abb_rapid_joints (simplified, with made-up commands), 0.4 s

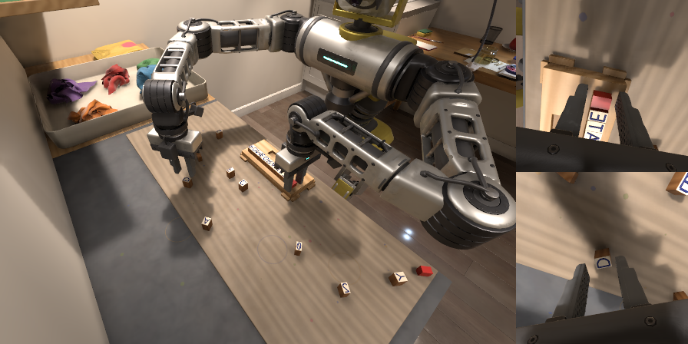R joints 92 22 -94 75 -88 88 -163, 523 -94 68, 1 0 -100, -59 81 0, 31. L joints 81 37 -86 128 84 -94 1, 313 100 47, 0 0 -100, 100 1 0, 33. Torso joints 325. Base. Camera 640 348 513, -43 -53 -73, -78 62 2
T_ROB_R: MoveAbsJ [92.0,21.6,-93.6,75.0,-87.8,87.6,-162.6], v10, fine, tool0;
T_ROB_R: g_MoveTo 31.2;
T_ROB_L: MoveAbsJ [80.8,37.3,-85.7,128.2,83.6,-93.7,1.3], v10, fine, tool0;
T_ROB_L: g_MoveTo 32.7;
Set_torso [325.4];
Set_base [0.0,0.0,0.0];

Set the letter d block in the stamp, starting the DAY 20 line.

T_ROB_L: MoveAbsJ [81.2,37.2,-85.4,128.3,84.2,-94.0,1.4], v10, fine, tool0;
T_ROB_L: g_MoveTo 33.9;
Set_base [-0.1,-0.1,0.0];
